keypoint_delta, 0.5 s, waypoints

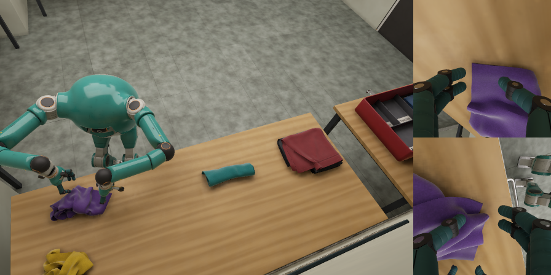R -578 1275 525, 16 99 4, -7 -3 100, 47, tips 0 -33 145, 12 31 146, -12 31 146. L -392 1287 487, -18 98 5, -16 2 -99, 47, tips 0 33 145, 12 -31 146, -12 -31 146. Base. Camera 2130, 7 83 55, 100 -8 0

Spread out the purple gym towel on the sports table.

R500526500500501496499500505t500500500i500500500m500500500 L500512500499501496500501505t500500500i500500501m500500500 B500500500
